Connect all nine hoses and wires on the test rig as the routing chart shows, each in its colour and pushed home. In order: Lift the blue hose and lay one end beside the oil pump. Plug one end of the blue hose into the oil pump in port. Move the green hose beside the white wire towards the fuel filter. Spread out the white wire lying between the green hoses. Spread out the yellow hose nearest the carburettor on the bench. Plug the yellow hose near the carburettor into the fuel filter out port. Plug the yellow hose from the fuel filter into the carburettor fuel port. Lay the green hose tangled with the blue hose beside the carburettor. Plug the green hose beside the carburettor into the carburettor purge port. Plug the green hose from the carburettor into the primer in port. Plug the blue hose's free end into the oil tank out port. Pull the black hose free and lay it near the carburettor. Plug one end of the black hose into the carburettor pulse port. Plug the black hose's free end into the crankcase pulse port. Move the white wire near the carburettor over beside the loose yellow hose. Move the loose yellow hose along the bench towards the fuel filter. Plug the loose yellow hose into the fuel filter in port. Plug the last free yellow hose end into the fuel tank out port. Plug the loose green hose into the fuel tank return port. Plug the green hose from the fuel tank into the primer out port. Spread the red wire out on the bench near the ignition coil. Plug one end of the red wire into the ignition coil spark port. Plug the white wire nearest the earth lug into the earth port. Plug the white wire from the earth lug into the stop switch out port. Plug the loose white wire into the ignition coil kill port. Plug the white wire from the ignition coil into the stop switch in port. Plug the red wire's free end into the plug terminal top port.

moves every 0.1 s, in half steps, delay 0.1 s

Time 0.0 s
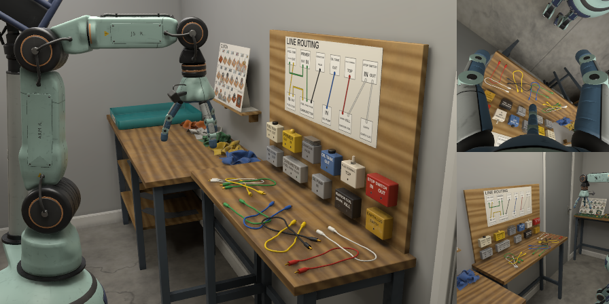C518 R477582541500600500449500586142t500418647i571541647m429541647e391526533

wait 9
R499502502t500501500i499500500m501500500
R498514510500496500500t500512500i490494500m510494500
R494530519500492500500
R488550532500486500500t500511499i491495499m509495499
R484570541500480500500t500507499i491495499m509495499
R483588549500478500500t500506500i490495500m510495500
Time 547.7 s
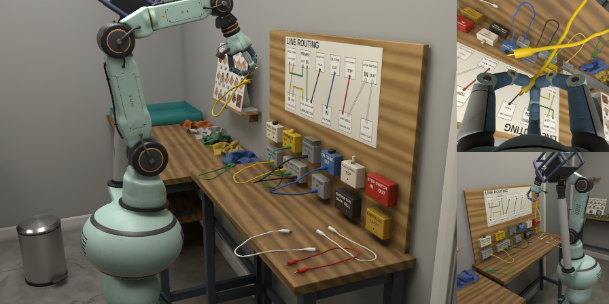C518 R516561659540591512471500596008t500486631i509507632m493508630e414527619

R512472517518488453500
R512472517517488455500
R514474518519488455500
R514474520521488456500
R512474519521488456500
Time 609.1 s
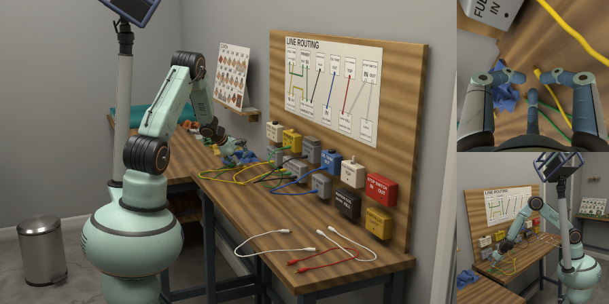C518 R510673761554576537438565456025t500479633i518510633m482510633e461556687

R508528500502496500500
R500516502502512500500
R499506504500526500500
R499500504500534500500
R498500501500536500500
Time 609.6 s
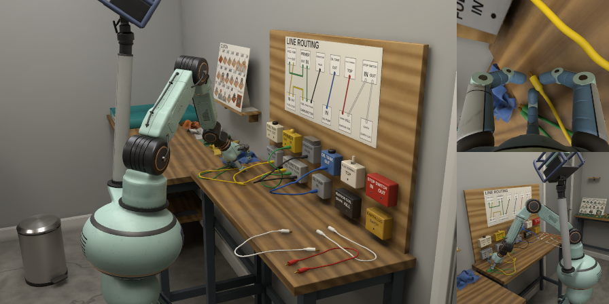C518 R512678761555576535436565460025t500479633i518510633m482510633e463561690

R498500501500534500500
R498502500498534500500
R500500502498534500500
R500502502500530500500
R498500501500518500500
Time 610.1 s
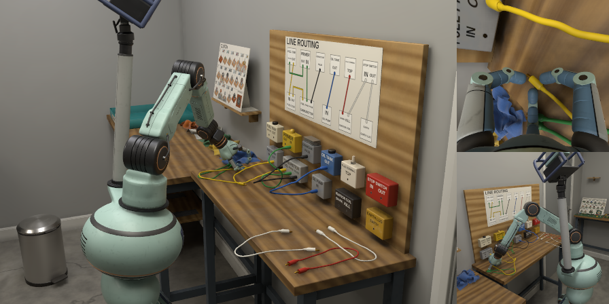C518 R512678761564576514426565484025t500479633i518510633m482510633e460565696

R500500500500502500500
R502500500500474498500
R500500500500452498500
R498500500500464500500
hold
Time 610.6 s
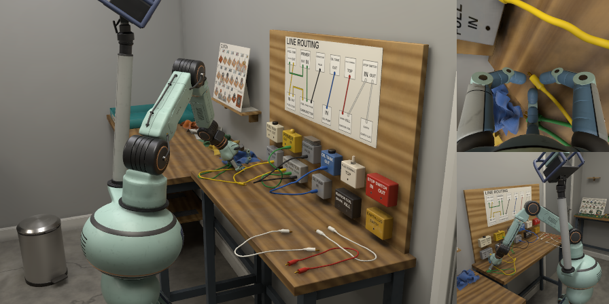C518 R512678761562575522429566475025t500479633i518510633m482510633e461564694

hold
hold
hold
R496506499500508500500
R494510501498516500500
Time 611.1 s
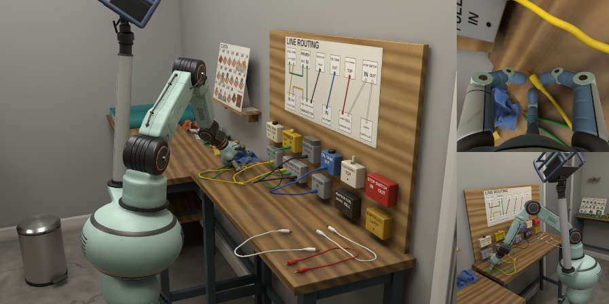C518 R512679761560576525430566472025t500479633i518510633m482510633e461563693

R496508501498514500500
hold
Rt500505500i495499500m504499500
hold
Rt500505500m504499500
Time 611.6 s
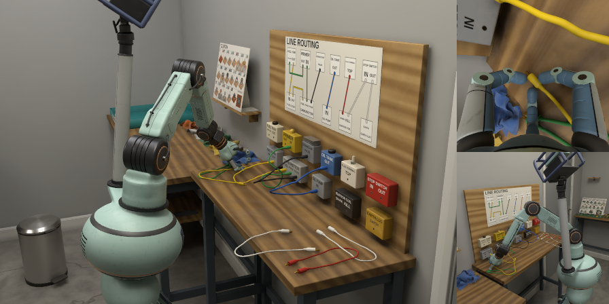C518 R511679761562576521428565477022t500480633i518508632m484508632e460564695

Rt500504500i495499500m504499500
Rt500504500i495499500m504499501
Rt500500499i499501500m500501500
Rt500501498i497500497m503500497
Rt500503497i493498495m507498495
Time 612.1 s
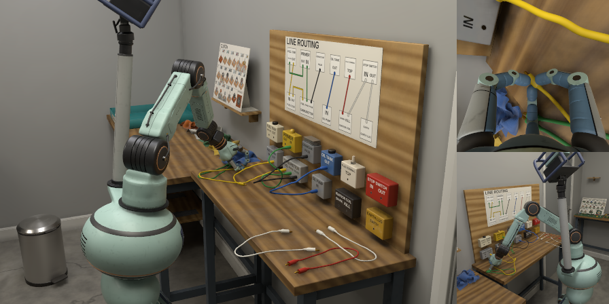C518 R511679761562576520428565477011t500487632i513506633m488506633e460564695

Rt500507495i489495492m511495492
Ri489496493
Rt500504498
Rt500502499
Rt500501500i489496492
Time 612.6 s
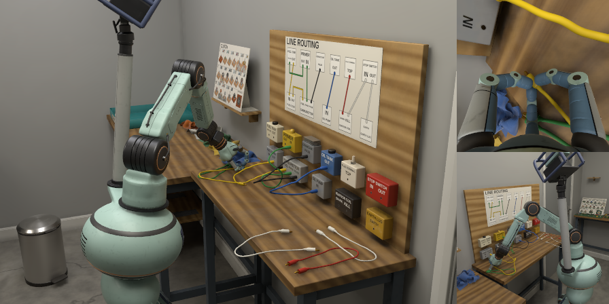C518 R511679761562576520428565477008t500491628i512505632m488505632e460564695

Rt500501501m512496492
R500502500501500496500m512497492
R500502500503500488500i488497492
R500500500506500483500
R500500500507500479500
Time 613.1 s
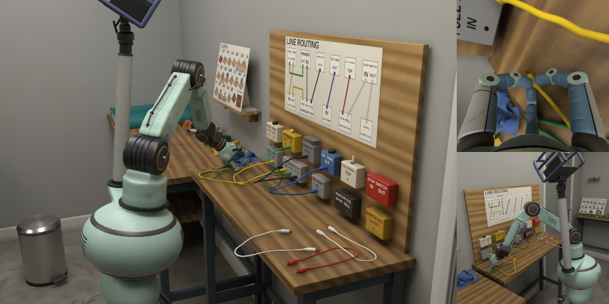C518 R511679761565573521430568477008t500491629i513504632m488504632e460565696

R498500500506500477500t500501500
R498500500506500475500m512498491
R498498501505500481500i488498492
R500496502500500490500
R502488500m513499491
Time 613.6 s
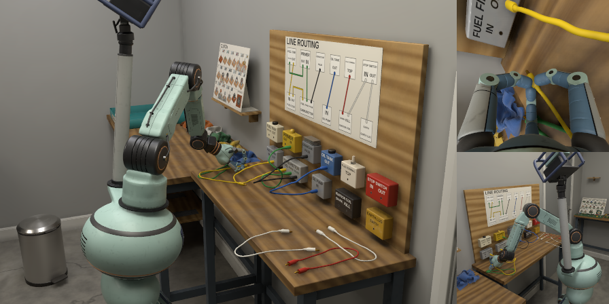C518 R511677761577559526444581483008t500490629i512504631m488503632e457567698

R502478500498500501500t500501500
R500474500496500507500
R500478498496500507500
R500482498497500505500
R500488500t500500501m514499491
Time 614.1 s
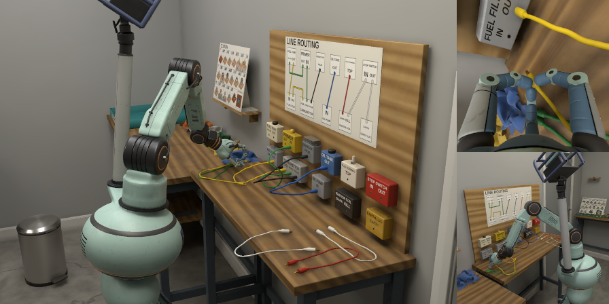C518 R511672761575562525441579481008t500491629i512505632m488504632e457563696

Rm514499490
R500498500i487498491
hold
hold
R513500497502498500500
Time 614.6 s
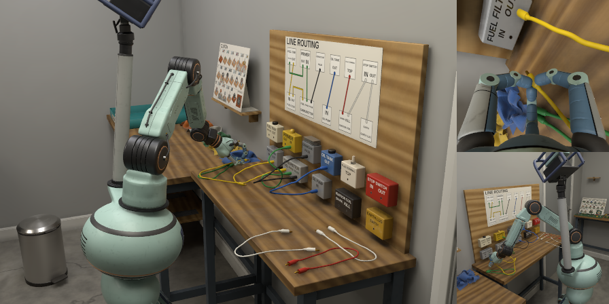C518 R511671761574563524440578480008t500490630i513505632m488504632e457562695

R528498494
R545496492500494500500
R555496493500492498500
R561498496500494498500
R558500500500496498500
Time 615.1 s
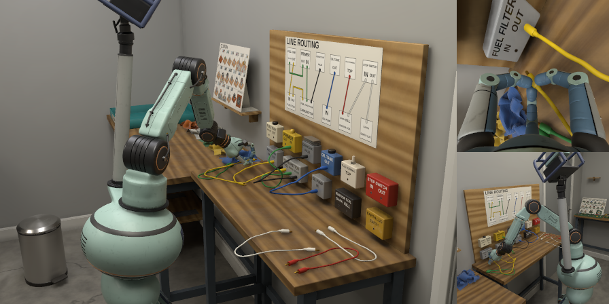C518 R522670760573562528442578478008t500490630i513505632m488505632e461561692

R545500503
R530500505t500500501
R514500503t500505497i488495492m512495492
R504500501
R500498500502498500500
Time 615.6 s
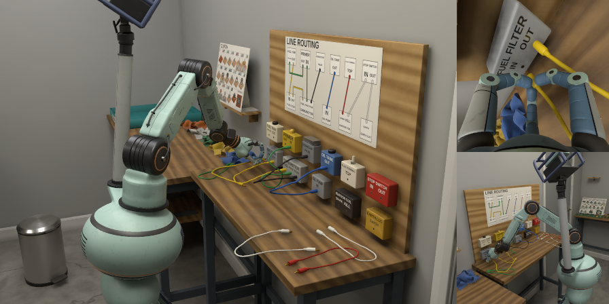C518 R531670760573562529443579477008t500490630i512505632m488505632e467564691

Ri487495492m513495492
R500500500500500500500m513495491
hold
Rt500504499
hold
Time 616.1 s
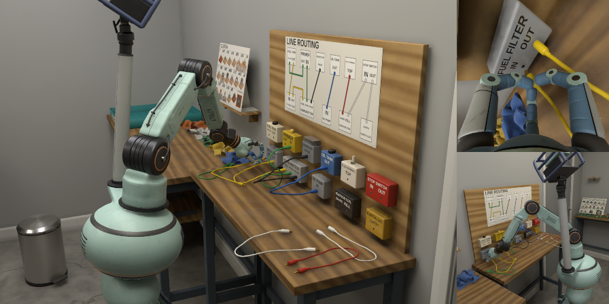C518 R531670761573562529443579477007t500492628i512505633m488504633e467563691

hold
hold
R506498499499500504500
R510498500496500509500
R512496501496500509500i488495492m513495492
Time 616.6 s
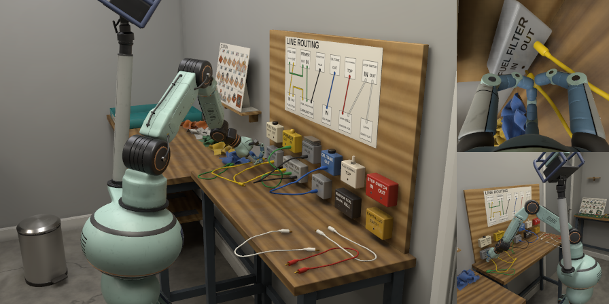C518 R531670760572563529441577477006t500493629i512505633m488505633e467563691

R512496503496500509500t500502500m512495492
R507500504
R505502505i489495493m512496492
R503504505t500501500i490496493m511497493
R503506505t500501501i491497494m510497494
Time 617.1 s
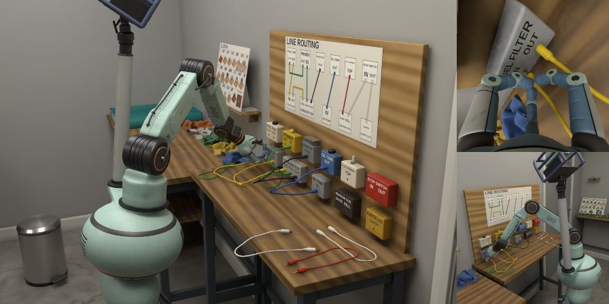C518 R533670761568568527437573475006t500493629i512505633m488504634e468563690

R503506505t500500501i492497495m509498495
R503504505m508498495
R504502501502500499500t500499502i493498496m507498496
R504500499503500495500t500498502i494498496m506499496
R504498499502500492500i495499497m506499497
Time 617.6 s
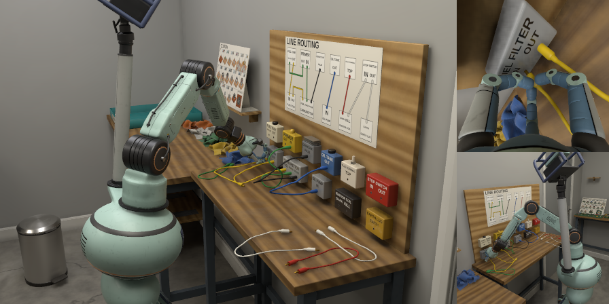C518 R534671762569567528438574476006t500493629i512505634m488505634e469564691

R504498501501502494500t500498502m505499497
R504498501i496499498
Rt500498502i497500499m503501499
Rm503501498
R500500500i496499498m504501498
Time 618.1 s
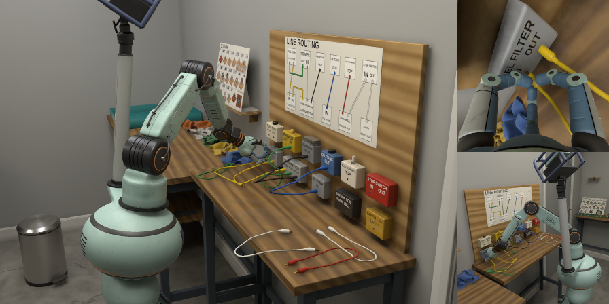C518 R535670762571564527440577477008t500490632i512506634m488505634e468565691

hold
Rm505500497
Ri495498497m506500497
hold
Rm507500497
R504500501i494498496m507499496
Ri493498496
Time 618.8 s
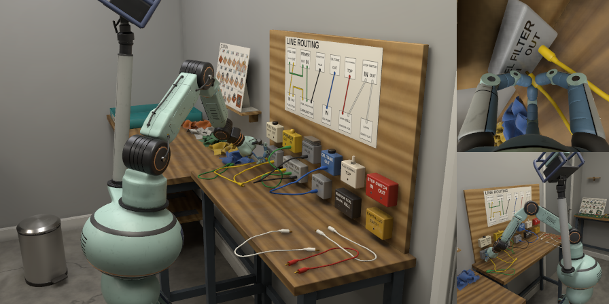C518 R535670762571564527440577477009t500489633i512506634m488506634e468565691

Rm508499496
Ri492498495m508499495
Ri492497495
Ri491497495m509499495
Ri491497494m509498494
Ri490497494m510498494
hold
R505500503
Ri489496493m511498493
R506500501
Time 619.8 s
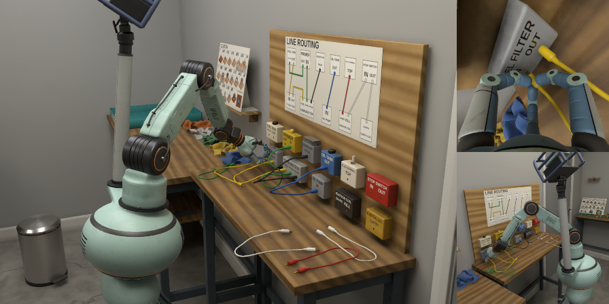C518 R535670762571564527440576477009t500489633i512506634m488506634e468565691

R508498502i488496493m512498493
R507498504i488496492m512498492
R509500504
Ri487495492m513497492
R508500502i487495491m513497492
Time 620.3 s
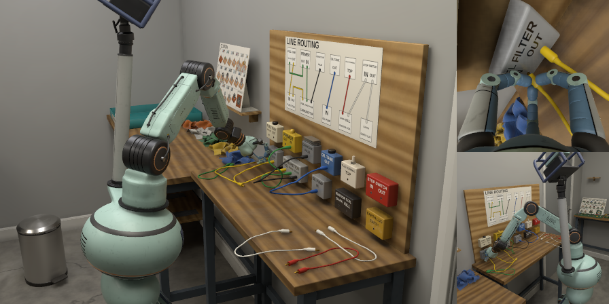C518 R535670763571565527440576477009t500490633i512507634m488506633e469565691

R510500502t500499500i486495491
Rm514497492
Ri485495490m514497491
Rm515497491
hold
Ri484494490
R510500502501500496500t500504500i493497495m507499496
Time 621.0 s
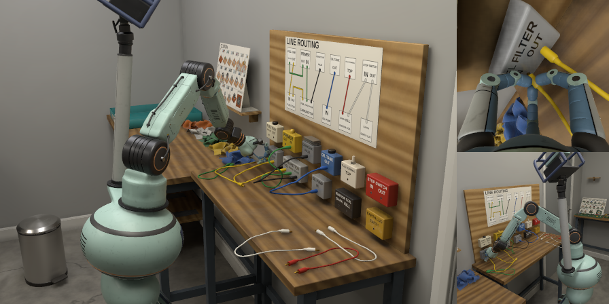C518 R535670763571564527440576477009t500490632i512507634m488506633e469566691

R510500500504500491500i497499498m503500498
R508500502506500485500t500502501i498499499m502500499
R506502501507500481500t500504497i491494494m509494494
R506502501509500480500t500510491i481489485m519489485
R504502501509500480500t500516485i474485475m526485475
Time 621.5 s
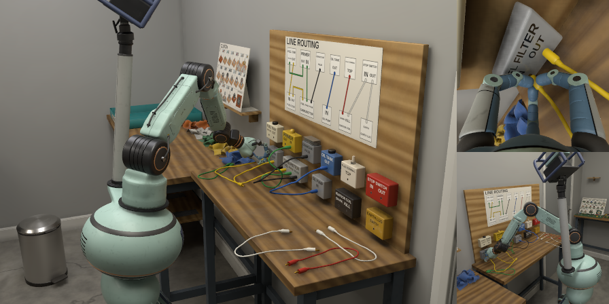C518 R536670763577556529447583480008t500493632i512507633m488507633e468567693

R506500501507500479500i474485474m527485474
R506500501506500483500t500513490
R505500503505500487500t500511492
R507500504t500510494
R509500504503498497500
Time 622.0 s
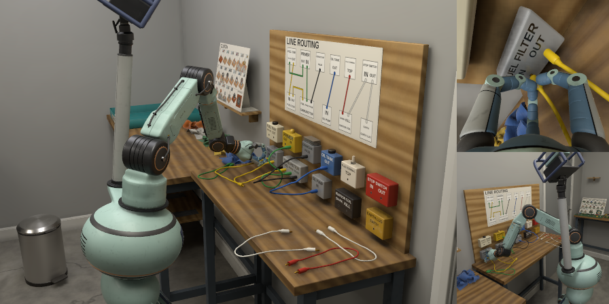C518 R536669763585542531460591485004t500499625i512507634m488507634e468571696

R510502502
R510502502i472485472m527486472
R512502501
R512500501
R507502504t500502504i478490479m522492480
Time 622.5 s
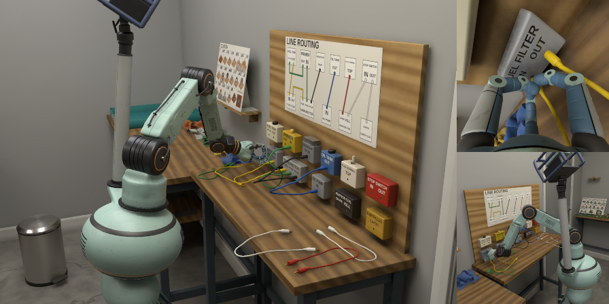C518 R537669763585541532461591485000t500505619i507502630m493499630e468571696

R505500505t500502505
R505502505i479490479
R505506503t500502505i479490479
Rt500501505i480491481m520492482
Rt500502505i480491480m521492481
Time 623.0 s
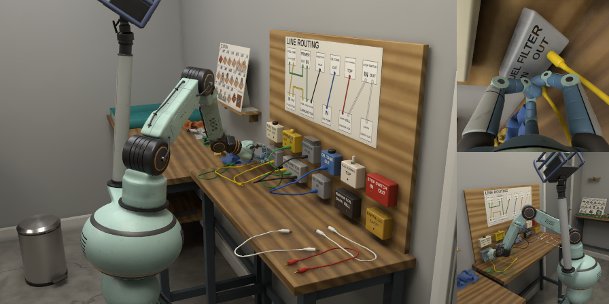C518 R537669763585541532462591486000t500507619i505501631m494499631e468572697

R506506501t500502504i479490479m522492480
Rt500503503i478490477m522491478
Rt500503503i477489476m523491477
Rm524491476
Rt500502502m522491477
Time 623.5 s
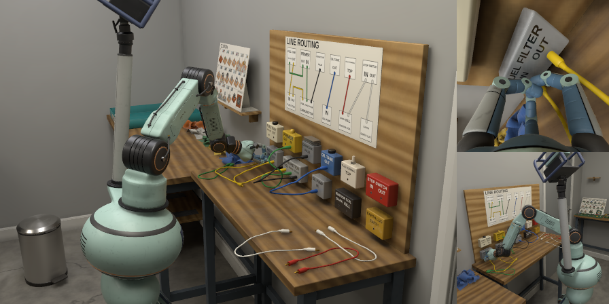C518 R538669763585541532462591486000t500508619i505500632m494499631e468572697

R504506501t500493507i486495486m513496486
R500506498501500496500t500480512i502504497m498504497
R491508496505502489500t500475513i511510501m489510501
R483508492507502481500i513511501m489510502
R478506490508500477500t500481511i512511500m492508501
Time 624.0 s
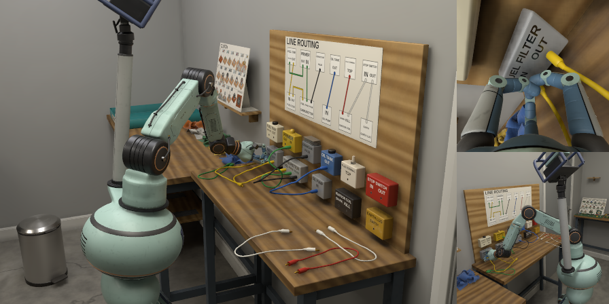C518 R537669763587538532465593487000t500501621i509499632m490500631e468573698

R478504490509500480500t500492503i509510500m497505500
Ri506507500
R496502499501500496500
R500500500i498499501
Ri496496501
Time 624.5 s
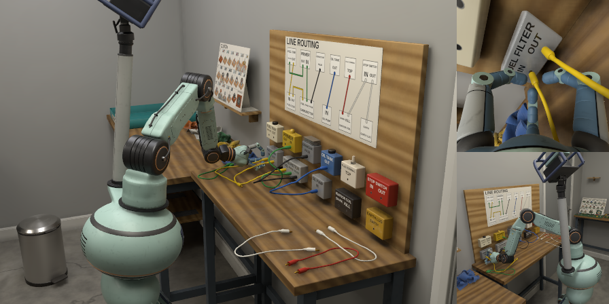C518 R533670762591525533477597492026t500481632i521513632m483509632e467578701

Rt500505500i497497500m504498500
Rt500504501i496496500
Rt500504501i496497500
Rt500503500i496497500m504498500
Rt500504500i495497500m504498501
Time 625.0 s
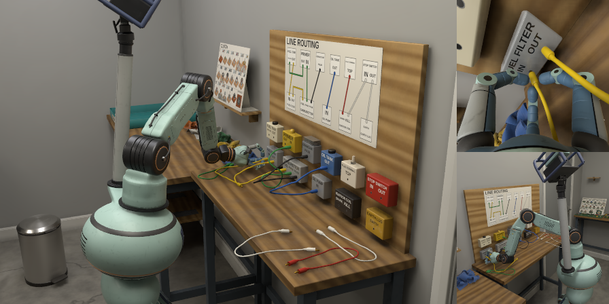C518 R533670761591524533477597492017t500485633i516509633m487508632e467578701

Rt500504500i495497500
Rt500504500i495497500m499500500
Rt500505500i495497500
Rt500505499i500500499
Rt500505500
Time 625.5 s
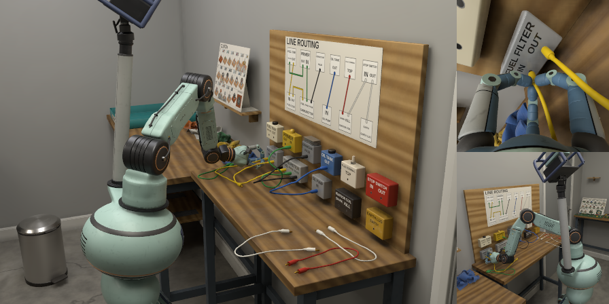C518 R533670761591524533477597492008t500490633i511506633m488507633e467578701

Rt500501499i497498498m503499499
Rt500507494i488493492m512494492
Rt500510491i483490487m517491487
Rt500512490i481489484m519490484
Rt500509493i483490486m517491486
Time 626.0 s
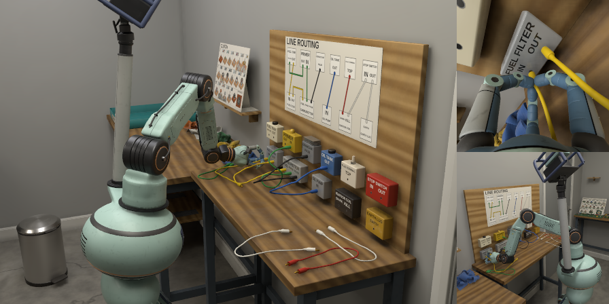C518 R533670761591525534477597492002t500496630i509505632m488506632e467578701

R503498503t500510493i484491488
R505498503t500508494i487492490m511494491
R508498502t500507495i488493492m510494492
R510498502t500509494i485491489m512493490
R511498505t500511492i483490486m515492487
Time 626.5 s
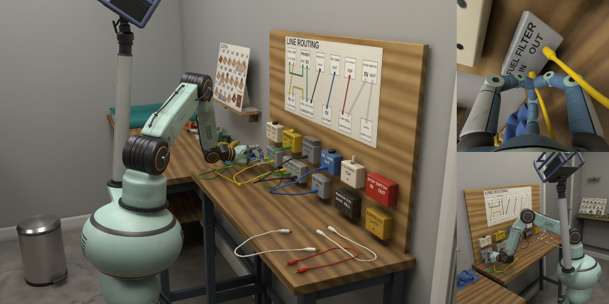C518 R533669762591524534477597492000t500496630i507504630m493504630e467577701

R511500505t500512490i482489484m516491485
R513502507t500513490i481489484m517490484
Ri481488483
R515504506t500513490i480488483m518489484
Rt500514489i480488482m518489483
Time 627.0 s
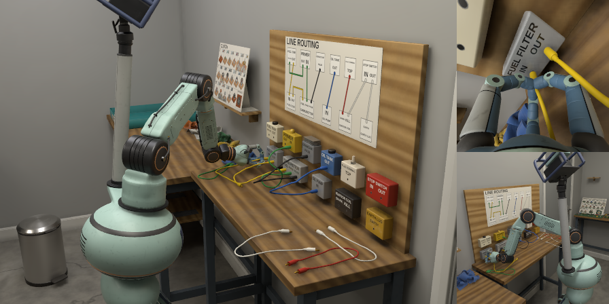C518 R534669762591524534477597492000t500497630i506504629m493505630e467577701

R517502504i480487482m518489482
R518500502i479487481m519488482
R517498506t500515488i479487480m519488481
R513496507
R509498506
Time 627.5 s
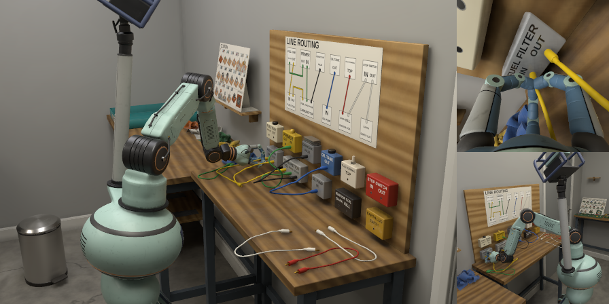C518 R535669762591524534477597492000t500497630i506504629m493505630e467578701

R509500504
R509502504
hold
hold
R501500502
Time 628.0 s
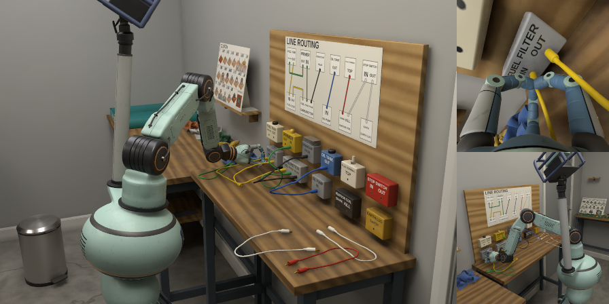C518 R535669762591524534477597492000t500497630i506505629m493505630e467578701

R494500501
R494500499
Rm519488480
Ri478487479
hold
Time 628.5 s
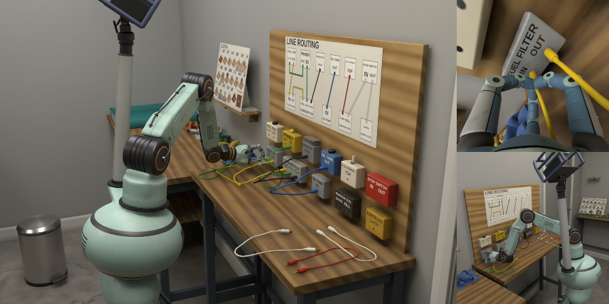C518 R535669762591524533477597492000t500497630i506504630m493505630e467577701

Rm520488480
hold
Rt500516487
Ri478486479
Ri479487479
Rt500508492i486491487m513492487
R498498501t500493499i501500497m499500497
R492488500498500508500t500482503i513506502m488506502
R482476500495500513500t500480504i515508503m486508503
R471468499491500519500t500487502i513508502m487508502
R467464500490502524500i510506501m494504501
